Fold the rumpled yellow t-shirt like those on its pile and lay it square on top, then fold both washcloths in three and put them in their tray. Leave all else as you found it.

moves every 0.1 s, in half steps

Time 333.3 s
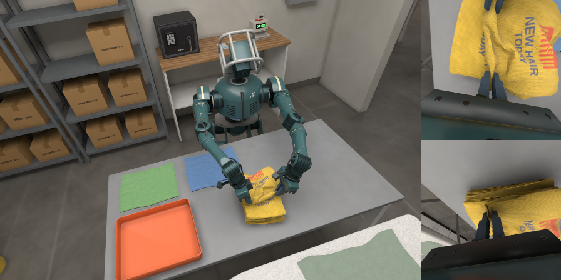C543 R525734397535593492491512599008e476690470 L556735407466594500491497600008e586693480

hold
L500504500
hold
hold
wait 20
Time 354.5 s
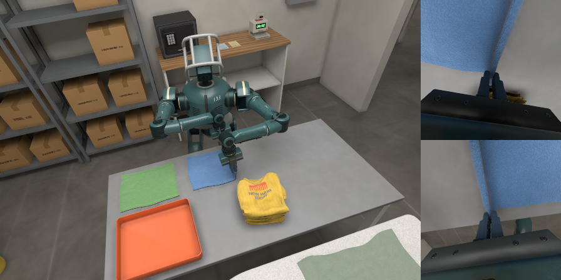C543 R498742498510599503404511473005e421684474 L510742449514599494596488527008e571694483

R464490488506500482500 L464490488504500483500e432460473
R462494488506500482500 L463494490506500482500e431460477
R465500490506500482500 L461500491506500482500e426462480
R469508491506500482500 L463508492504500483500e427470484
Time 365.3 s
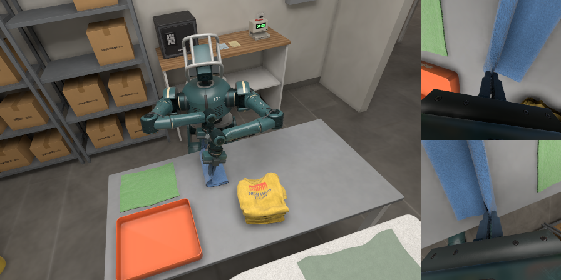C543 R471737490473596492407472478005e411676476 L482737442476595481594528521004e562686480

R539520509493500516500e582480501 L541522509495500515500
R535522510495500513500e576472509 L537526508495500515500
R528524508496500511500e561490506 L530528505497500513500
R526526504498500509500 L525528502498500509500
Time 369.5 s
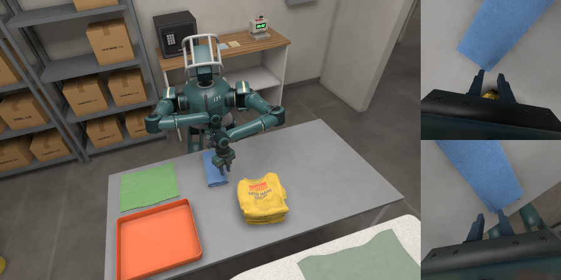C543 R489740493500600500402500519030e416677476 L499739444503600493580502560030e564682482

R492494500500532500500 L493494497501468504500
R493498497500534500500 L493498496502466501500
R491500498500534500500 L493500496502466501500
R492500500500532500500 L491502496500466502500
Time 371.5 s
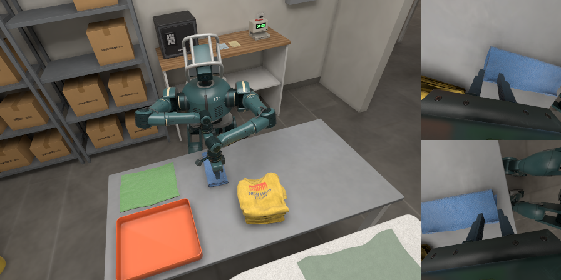C543 R478739491500600500478500598030e405670479 L488738440500600500478500598030e553681478

R500500500500500500518 L500502500500500500518
R502504500498500499500 L502506500502500501500
R501510498494500499500 L504510499506500501500
R501516498489500498500 L502516500511500502500
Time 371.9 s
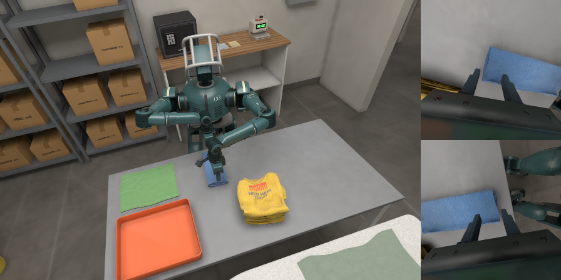C543 R478740491501600498478502598048e405670479 L488740440500600502478498598048e553682478

R501520498489500496500 L500522500511500504500
R500524498489500496500 L500528498511500504500
R498528499489500498500 L500530498513500501500
R500530498489500498500 L500530500511500502500
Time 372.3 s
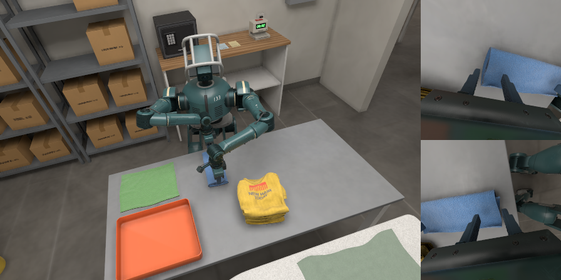C543 R478746491503599489479511597048e406671479 L488745440498599512478488597048e551687477

R500530500 L500528500
R500526500496500499500 L500526500502500501500
R500520500 L500522498504500501500
hold
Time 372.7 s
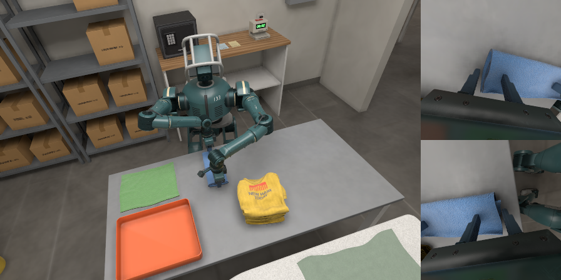C543 R478751491504599485479515596049e408673478 L488751439496599516479484596048e550690476

R500502500 L500502500
hold
L502500500
hold
hold
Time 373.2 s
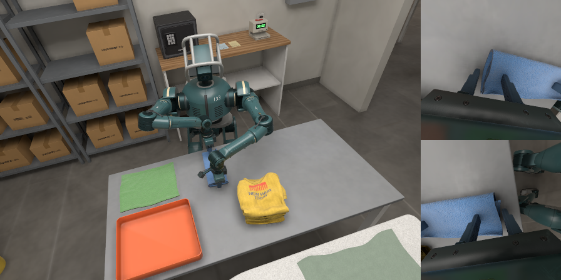C543 R478752491504599485479515596049e408673478 L488751439496599516479484596048e550691476

R500502500 L500502500
R500504500 L500504500
R500506500 L500506500
R502506500 L499508502
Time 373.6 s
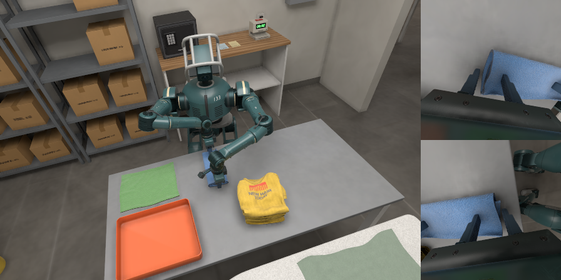C543 R478752491504599485479515596049e408674477 L488752440496599516479484596048e550691476

R502506500 L499508502
L500508500
R500504498
hold
R500504498500500500497
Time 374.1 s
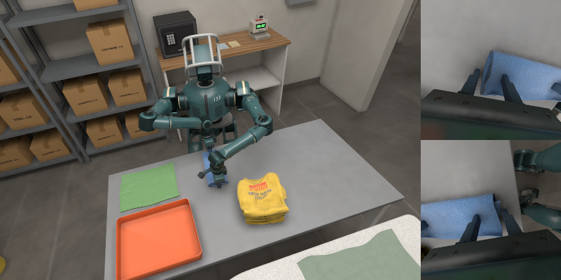C543 R478753491504599485479516596049e408674477 L488753440496599515479484596048e550691476

R500504498500500500496
hold
R500504500500500500503
hold
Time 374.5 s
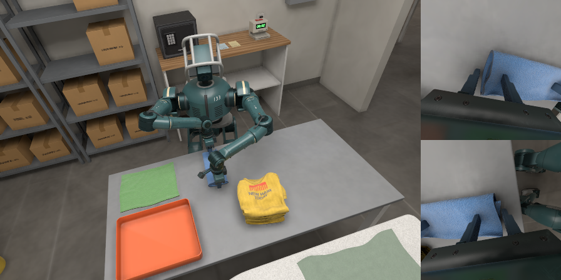C543 R478753490504599484479516596047e408674477 L488753440496599515479484596048e550691476

hold
hold
R499506502500500500490 L500508500500500500460
R499506502500500500490 L500508500500500500460
R500504498500500500490 L500506502500500500460
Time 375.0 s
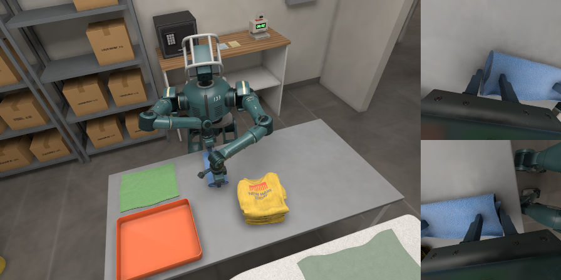C543 R478753490504599484479517596037e408674477 L488753440496599516479484596034e550691476

R500504500502500501490 L502506500500500500490
R499506502502498501490 L503506493500500500490
R499506504502498501490 L503508493498500499490
R499506504502500500490 L501508496498500499490
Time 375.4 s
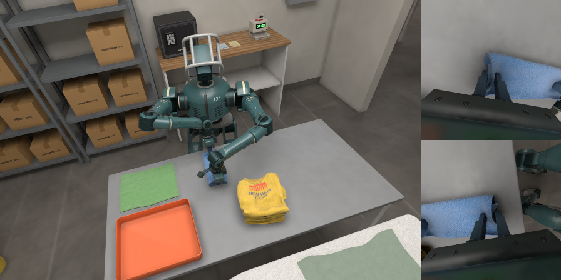C543 R478753490504599483479517596021e409674477 L488753441496599517480483596017e550691476

R499508504504500501490 L504508491498498499492
R497508505504500501490 L504508493498498500491
R496508509504498501493 L504508493496498499491
R496510511504498501493 L506508488496498499494
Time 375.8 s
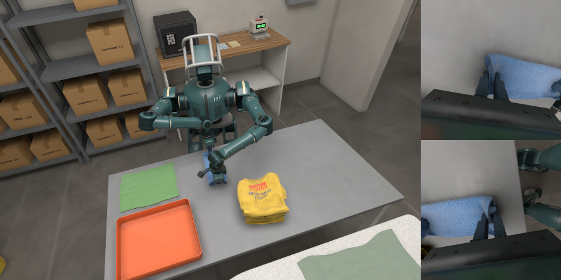C543 R478752489504598482479518596011e408674477 L487753441496598517479483596012e550691476

R496510511505500503494 L506508488496500499494
R496508511507500503494 L506508488496498499494
R496510511507498503494 L506508488496498499495
L505508487496498499495
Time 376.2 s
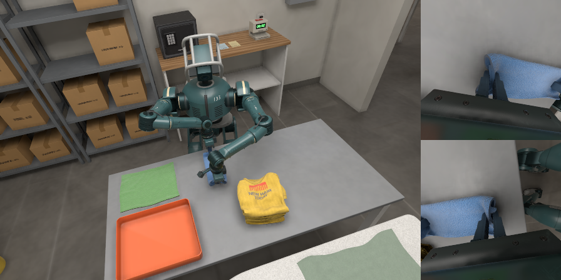C543 R478752489504598482479518596011e408674477 L487753441496598517480482596009e550691476

L505508487496498499495
R496510511506500501500
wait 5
R496508511
hold
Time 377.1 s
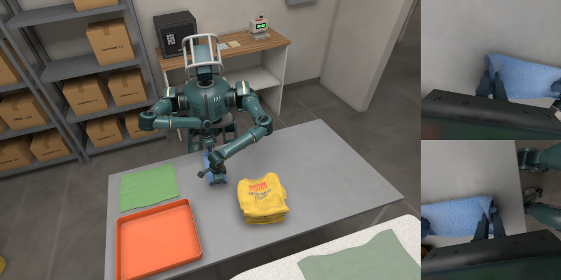C543 R478752489505598482479519596011e408674477 L487753441496598518479482596009e550692476

R496510511
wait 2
R496502509507498503500 L506502490
R495496505509498504500 L505494495493498497500
R497490503509500504500 L503488497
R499482502 L503482497493500497500
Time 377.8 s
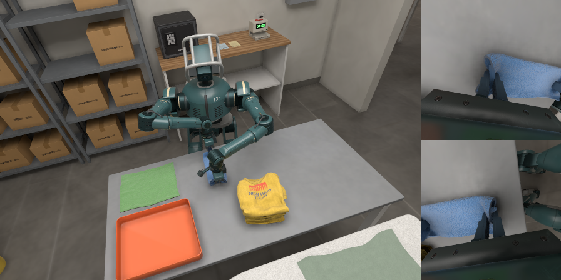C543 R478751488503599485479515596009e407673478 L488751442497599516479484596009e551690476

R500478500504500501500 L501476498
R500476498504500501500 L500474498
R500476500 L500474500
R500476500 L500474500498498500500
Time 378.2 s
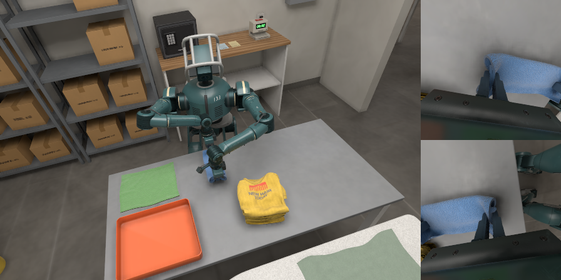C543 R478746488503599487479513597009e406671478 L488747442498599514479486597009e551687477

R497474497500494500500 L502474500498494500500
R493474496500490500500 L506474499498490500500
R488474493500486500500 L507472496498486500500
R486474491500484500500 L507472496500482500500
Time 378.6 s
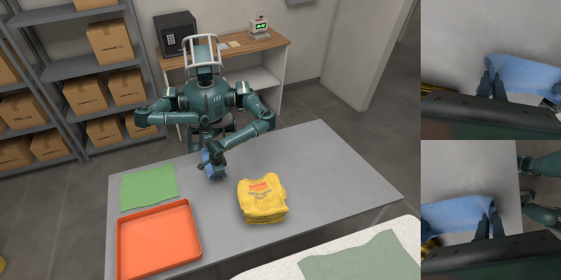C543 R477740487504599487472513595009e403669480 L489740442496599512473487595009e553684478

R483476490498480500500 L512474497500480500500
R481476488498478500500 L514476497498478500500
R480476484500476500500 L514476499498476500500
R479476478500474500500 L513476501498474500500
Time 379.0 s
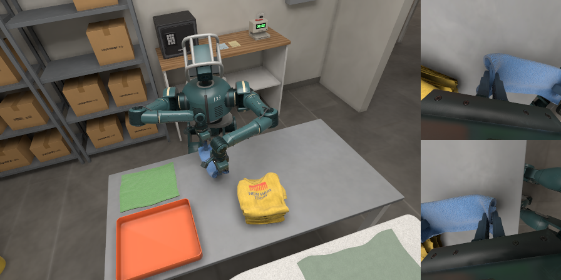C543 R473734484506599487457514589009e395669482 L491735442494599511457488590009e556682479

R476478477498472500500 L515478501498470500500
R475482479498470500500 L515478503498468500500
R474484477498468500500 L513480505498468500500
R473484471498468500500 L514482507496468501500
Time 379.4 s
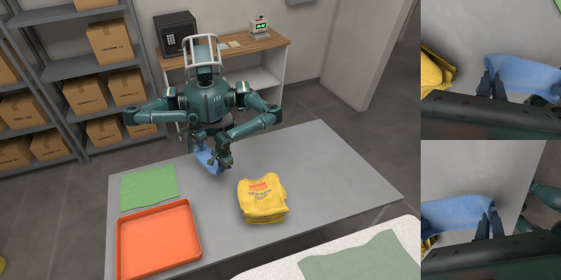C543 R467730479509599487438515577008e387671485 L494730442491599507438489578008e561679481

R474484469498466500500e465506516 L514486507496466501500
R476486467498464500500 L512488507499464502500
R478490466498464500500 L511490510499464502500
R480492466496464501500 L509490512498464500500
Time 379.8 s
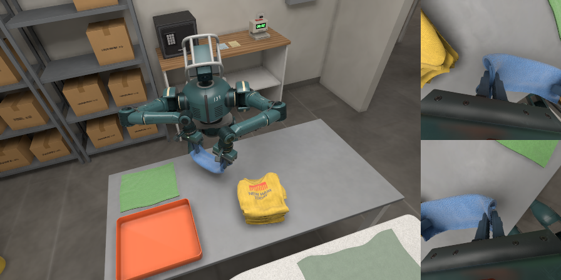C543 R462727471512599489420516557008e380673488 L497727444488599502420489559008e566677484

R482492465496464501500 L509494512498464500500
R482494467498466500500 L507496511497464503500e517488512
R484498467498468500500 L505496511497466503500e518484514
R486500466497468503500 L503496512499468502500
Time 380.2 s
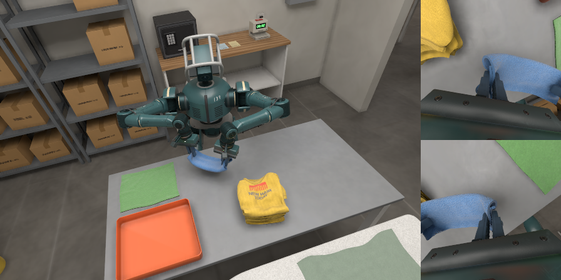C543 R458726465515598491409517537008e377676489 L498726446487599497408489538008e570674487

R486500468497468503500 L503500512499470502500
R489500470498470500500 L503502512499470502500
R491500469498474500500 L500500510499472502500
R491500471499476502500 L498500509499476502500
